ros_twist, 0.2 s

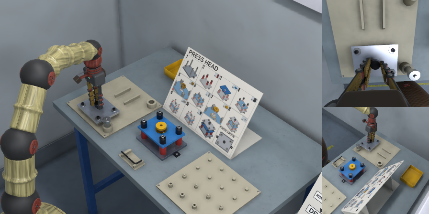R 625 215 55, -1 0 -100, -21 -98 0, 30. Base. Camera -514 -1050 1470, 59 47 -65, 62 -79 -1

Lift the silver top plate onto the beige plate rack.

twist: {linear: {x: 0.002, y: 0.001, z: -0.001}, angular: {x: 0.00, y: 0.00, z: 0.00}}
gripper: {position: 0.046}
cmd_vel: {linear: {x: 0.000, y: 0.000}, angular: {z: 0.00}}
